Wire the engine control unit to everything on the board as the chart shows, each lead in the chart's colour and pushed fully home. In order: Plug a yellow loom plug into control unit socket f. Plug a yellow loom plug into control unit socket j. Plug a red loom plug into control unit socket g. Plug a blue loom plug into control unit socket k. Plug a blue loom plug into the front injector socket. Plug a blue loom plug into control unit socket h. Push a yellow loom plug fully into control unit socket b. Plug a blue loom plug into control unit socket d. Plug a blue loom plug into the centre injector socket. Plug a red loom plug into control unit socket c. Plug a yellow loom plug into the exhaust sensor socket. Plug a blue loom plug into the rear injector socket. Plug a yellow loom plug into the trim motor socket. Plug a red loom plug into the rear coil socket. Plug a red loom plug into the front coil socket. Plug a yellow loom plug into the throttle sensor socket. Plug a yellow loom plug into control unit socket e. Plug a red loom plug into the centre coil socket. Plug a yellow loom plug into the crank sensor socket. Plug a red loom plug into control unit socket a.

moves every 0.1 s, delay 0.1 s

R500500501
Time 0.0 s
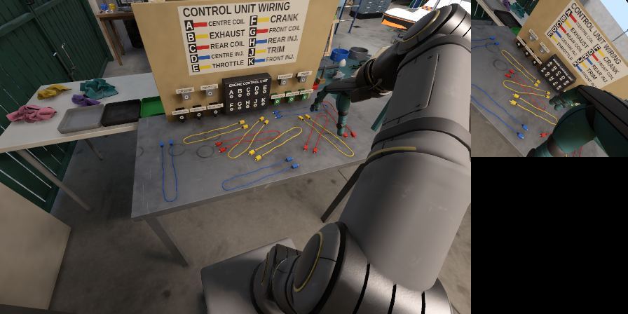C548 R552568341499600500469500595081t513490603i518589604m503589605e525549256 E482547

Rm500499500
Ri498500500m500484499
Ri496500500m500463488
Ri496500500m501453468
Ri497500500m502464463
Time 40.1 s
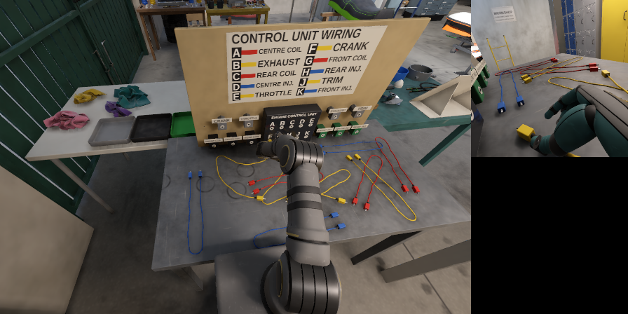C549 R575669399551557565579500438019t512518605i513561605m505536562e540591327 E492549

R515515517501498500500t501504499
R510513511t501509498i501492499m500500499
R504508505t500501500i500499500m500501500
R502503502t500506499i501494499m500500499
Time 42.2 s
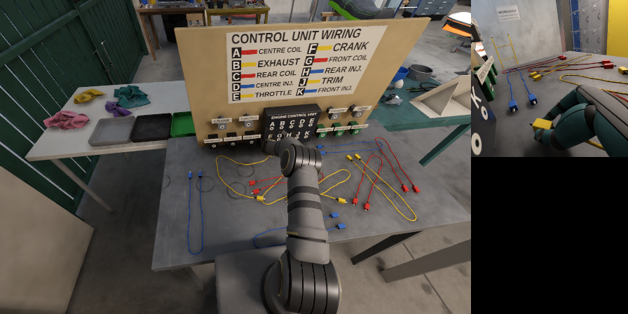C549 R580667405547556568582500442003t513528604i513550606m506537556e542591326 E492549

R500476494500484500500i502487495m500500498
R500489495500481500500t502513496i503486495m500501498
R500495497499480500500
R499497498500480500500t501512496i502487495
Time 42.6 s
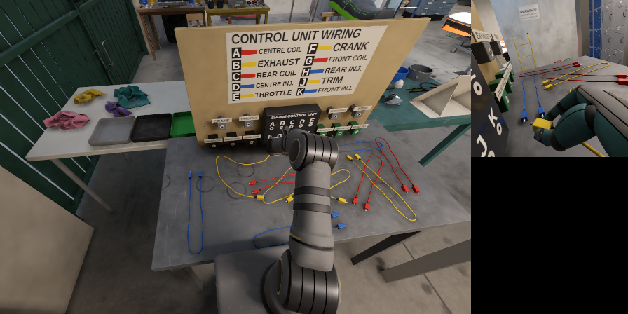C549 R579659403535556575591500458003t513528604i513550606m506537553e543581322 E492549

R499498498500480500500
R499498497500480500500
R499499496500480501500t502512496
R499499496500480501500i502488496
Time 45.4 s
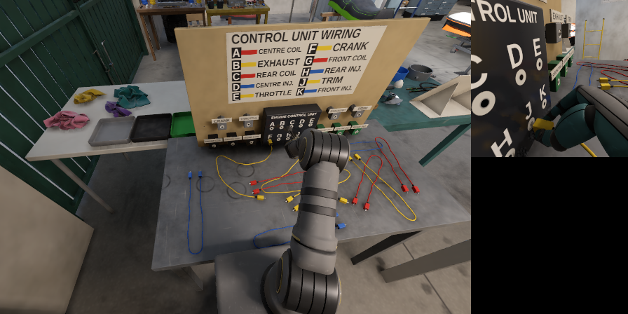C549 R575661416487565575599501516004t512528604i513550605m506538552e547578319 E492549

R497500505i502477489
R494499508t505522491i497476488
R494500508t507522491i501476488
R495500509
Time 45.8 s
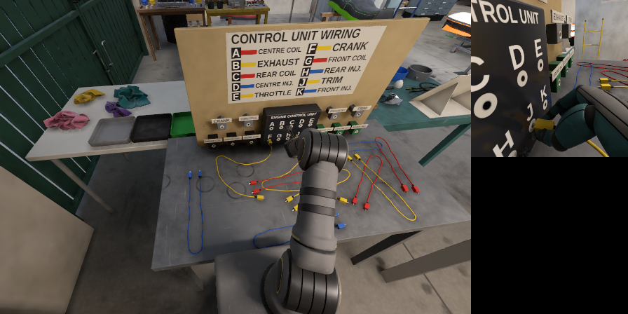C549 R575661417488565575599500516002t510529604i514550605m506538552e546578320 E492549

R495501509
R496501509t509523490i505477489
R497501508
hold
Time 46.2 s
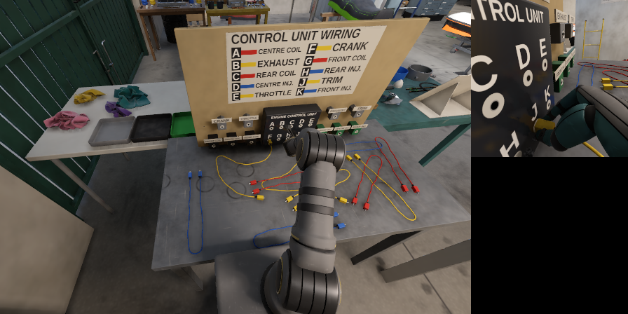C549 R574661418488565575599500516003t511529604i513550605m506538552e545579321 E492549

hold
hold
R498500502
R498500498t507518493i503483493
R498500498t502506498i501494498
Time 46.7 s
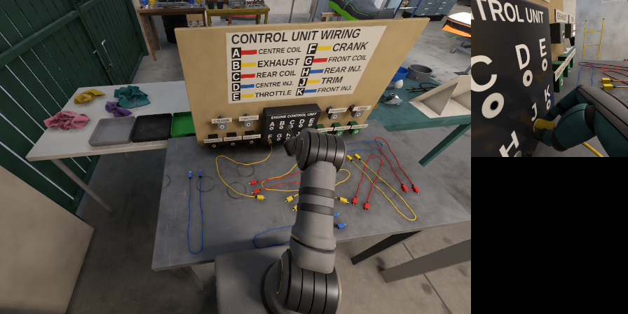C549 R574661418488565575599500516003t512528604i513550605m506538552e545579321 E492549

Rt499499500i500501500
R499500499
Rt499498500i500500499
Rt499497500i500500499
Rt500494500i500504500m500500501
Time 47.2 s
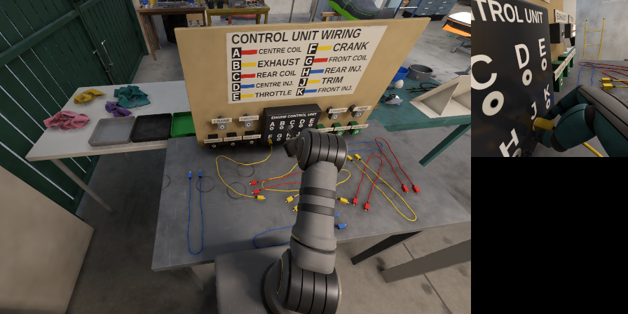C549 R574661417487565575599500516006t511527604i513553605m506538552e546579320 E492549

Rt501491500i500509500m500500502
Ri500509500m500499506
Ri500505500m500500505
Rt501498500i500501500m500500505
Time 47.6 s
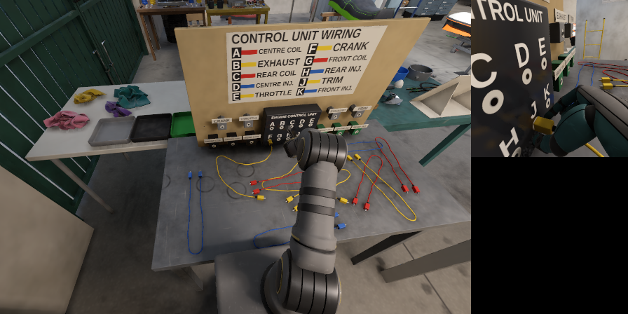C549 R574661417487565575599500516018t512519604i513562605m506537556e546579320 E492549

Ri500499500m500500505
hold
hold
R501492492
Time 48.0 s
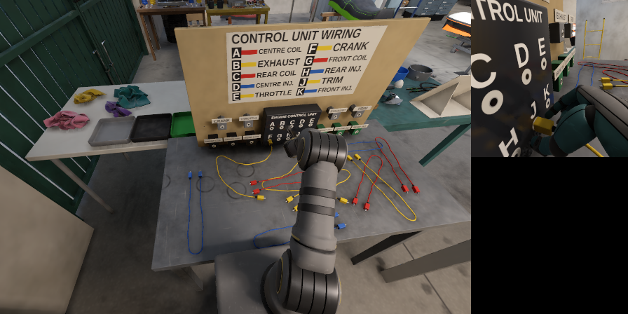C549 R574661417487565575599500516019t512517604i513562605m506537561e546579320 E492549

R500484483501499500500
R491477471502494500500
R478478464501487500500
R464486465501480501500
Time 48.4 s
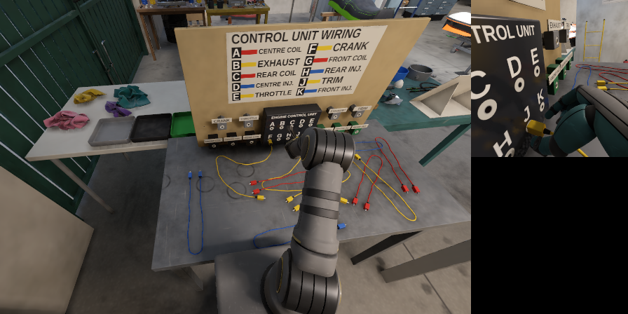C549 R573657411486564575598500518019t512517604i513561605m506537562e547573315 E492549

R455495469501476501500
R451502474501474501500e518489481
R449503477501473501500e518493485
R449504480501473501500e516497489
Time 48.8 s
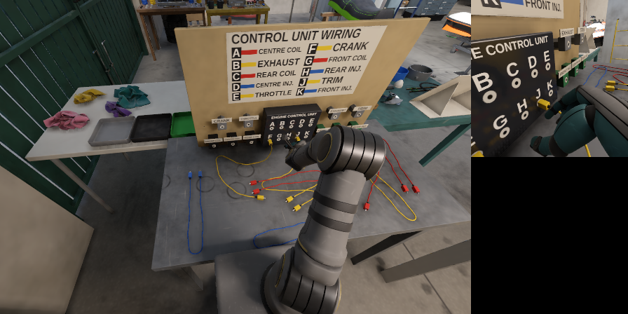C549 R558654399466563570590500544019t512517604i513561605m506537562e550564306 E492549

R448504481501472502500
R447504482501472502500
R447504482501473502500
R447504481501473502500
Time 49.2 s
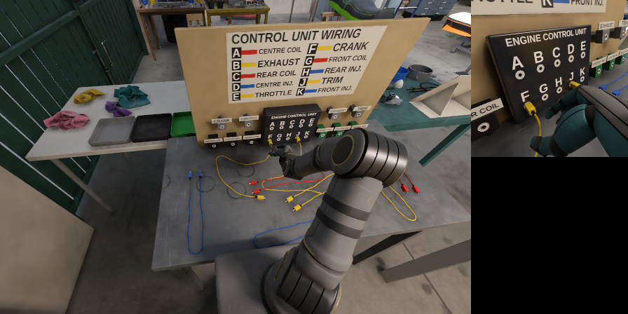C549 R538655391444562555570500571019t512517604i513561605m506537562e556563303 E492549

R447505480501473502500
R448504479501473502500
R447505477500473502500
R447505476500473501500
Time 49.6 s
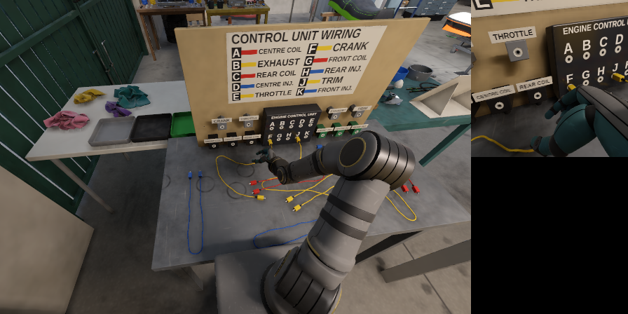C549 R519656383428560534543500590019t512517604i513561605m506537562e559565303 E492549

R446505475500473501500
R446503475500473502500
R447503474500473502500
R450503474500474502500
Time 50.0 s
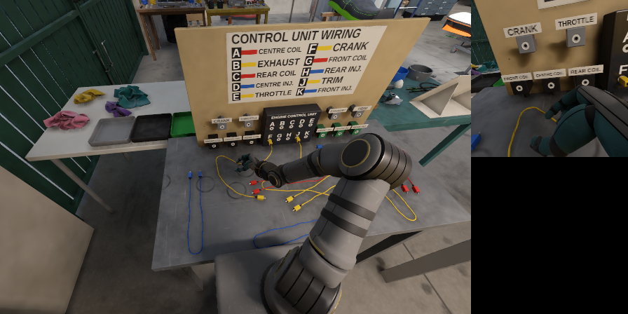C549 R499658373420559508510500599019t512517604i513561605m506537562e562569306 E492549

R453503474500476502500
R462503479500481502500
R472503485500487502500
R485501492500493501500
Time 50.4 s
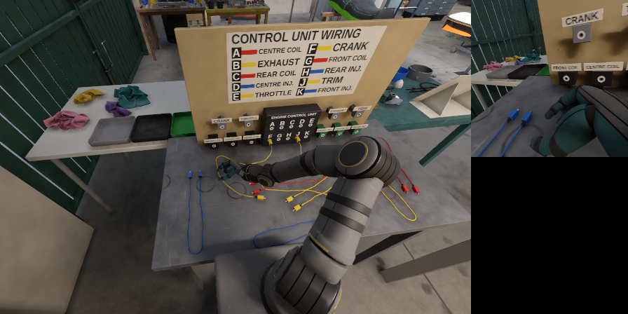C549 R481659363420558484481500598019t512517604i513561605m506537562e564576310 E492549

hold
hold
hold
hold
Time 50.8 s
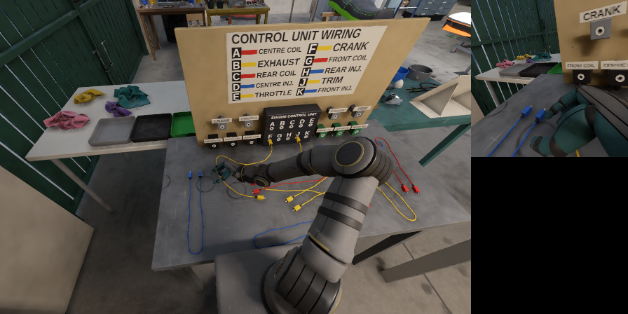C549 R478660360420557479475500597019t512517604i513561605m506537562e564577312 E492549

B500497500
B500487500
B500474500
B500461500
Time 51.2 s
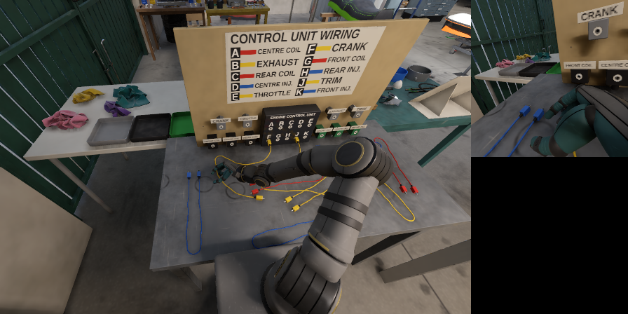C549 R478660361421557479475500597019t512517604i513561605m506537562e564577312 E492549

B500450500
B500442500
B499437500
B499436500
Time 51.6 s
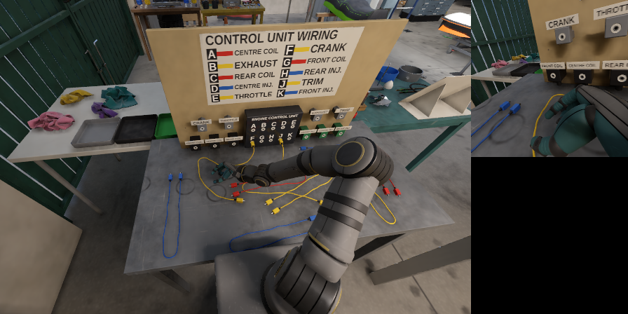C549 R478660360420557479475500597019t512517604i513561605m506537562e564577311 E492549

B500439500
B500446500
B500455500
B500466500
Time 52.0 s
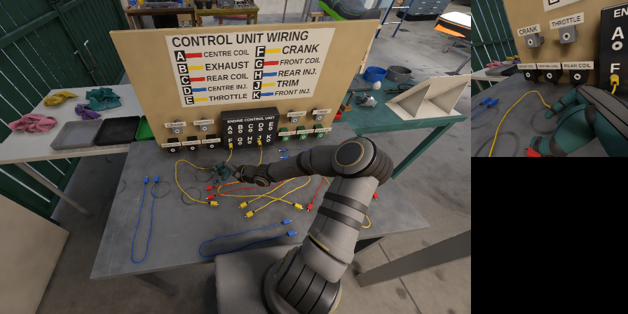C549 R477660360420557479475500597019t512517604i513561605m506537562e563577311 E492549

B500479500
hold
hold
hold
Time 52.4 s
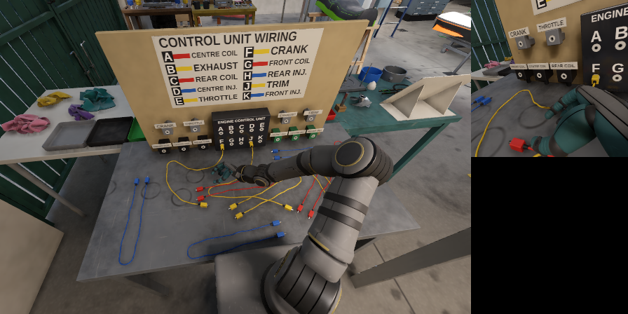C549 R477660360420557479475500597019t512517604i513561605m506537562e563577312 E492549

hold
hold
R497508500
R494515499
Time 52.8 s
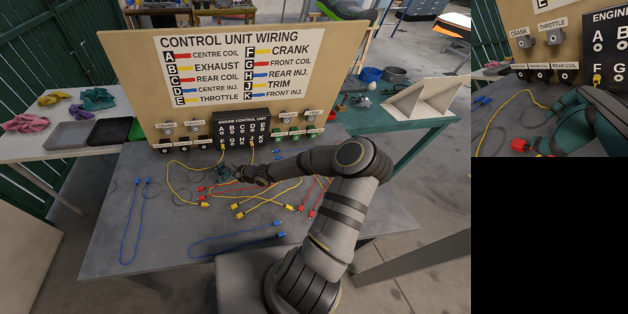C549 R478660360420557479475500597019t512517604i513561605m506537562e564577312 E492549

R493520499
R495518499
R497512500
hold
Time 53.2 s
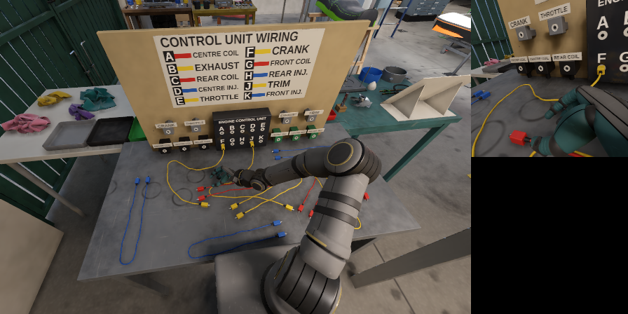C549 R475666360420557479475500597019t512517604i513561605m506537562e562582315 E492549

hold
R501500500
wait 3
R492503497500499500500
R483507494
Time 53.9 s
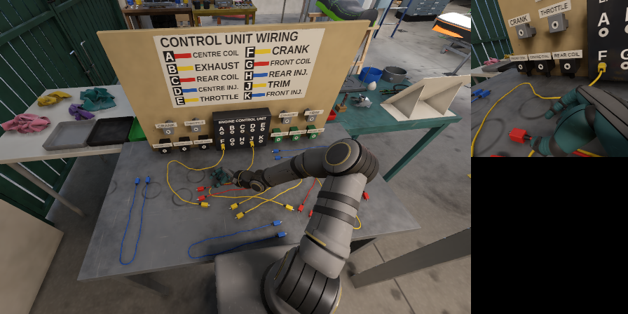C549 R475667360420557479475500597019t512517604i513561605m506537562e562583316 E492549

R475511492500498500500
R473514492t500502500i500497500
R478515493
R485514495t501507499i501492499m500500499
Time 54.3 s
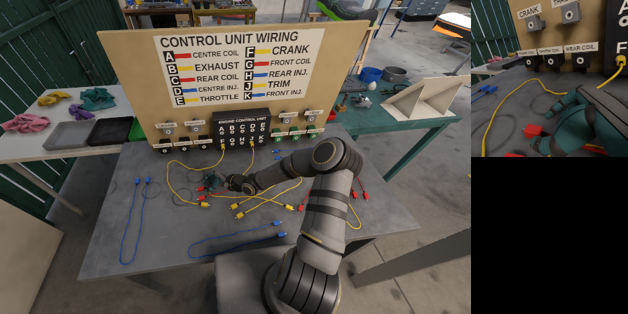C549 R465672357421557477472500596017t513518604i513559605m506537562e555586321 E492549

R492508498t500500501i500499500m499500500
Rt500505500i500494499
R500500500t500500501i500502500m500500501
Rt500502500i500499500
Rt500504500i500497501
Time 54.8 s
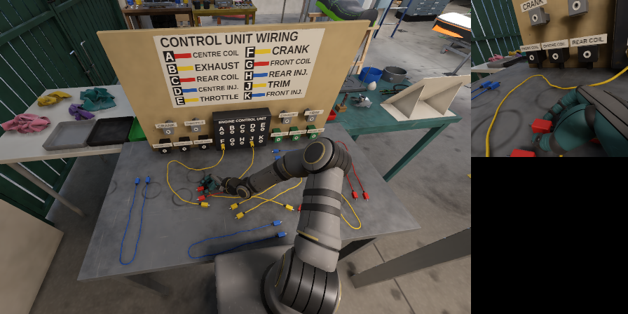C549 R463674356421557478473500596011t513522605i513556605m505537562e553588323 E492549

Rt499505500i499497501
Ri500495500
Rt499505500i500493500
Rt500505500i501493500
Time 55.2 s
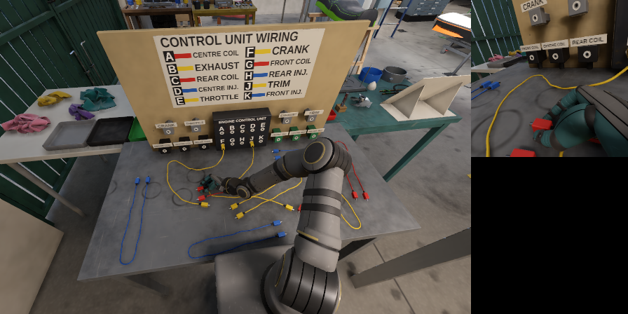C549 R463674356421557478473500596006t513526605i513552606m506537563e553588323 E492549

Rt500504499i501496499
Rt501510497i502491496m500500498
Rt501515494i503486493m500500497
Rt500509497i501491497
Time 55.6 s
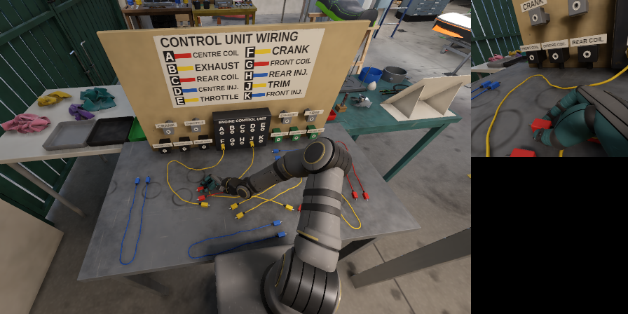C549 R463674356421557477473500596004t513527605i514550606m506537562e553588323 E492549

Rt500507498i500493498m500500497
Rm500500497
hold
Rm500500497
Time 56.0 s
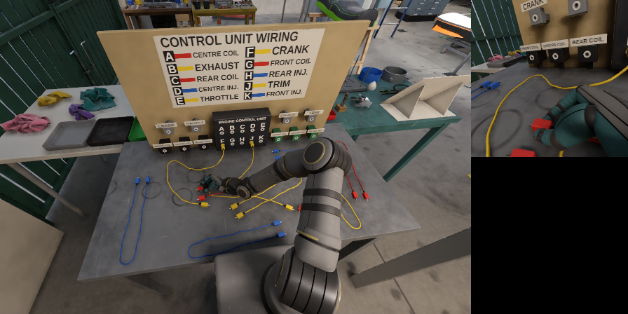C549 R463675356421557478473500596004t513527605i513551606m506537556e553588323 E492549

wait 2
R500490500t501511496i502489496m500500498
R501478501500501500500i502488496m500500498
R505466508500507500500t501513496i502487496
R509461515499515500500m500501498
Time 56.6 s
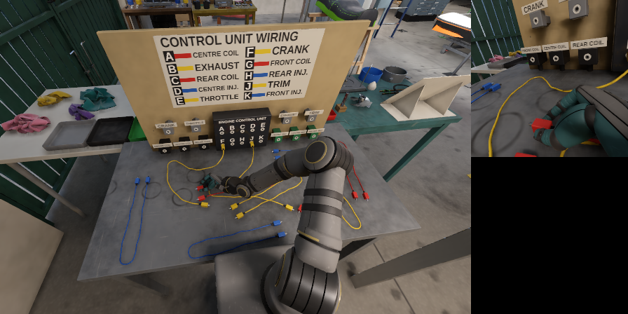C549 R464670356421557478474500596004t513528604i513550605m506537554e553582320 E492549

R512469521499522500500
R514480525500526500500t501514496i503486495
R516489526501528500500t501517494i503483493
R517493525501529500500t501519493i503481492
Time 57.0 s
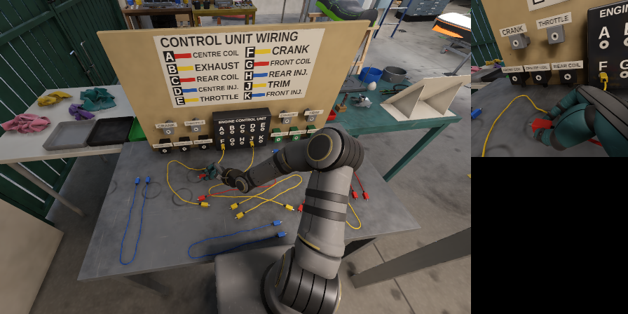C549 R467660364418557496496501600004t513528604i513550606m506538553e548572315 E492549

R518495522500529500500t502521491i503478490
R519496520500530500500t503524490i505476489
R519496518500530500500t503526488i505474487
R520497516500530499500
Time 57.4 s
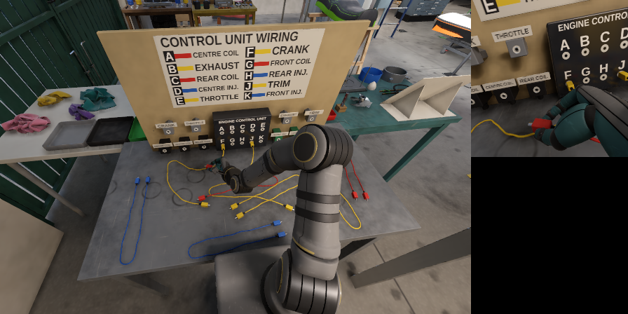C549 R475657374423556530537501593003t513529604i513550606m506538553e537567312 E492549

R521497514500529499500
R522498512500529499500
R523499510500529500500
R523500510500530500500
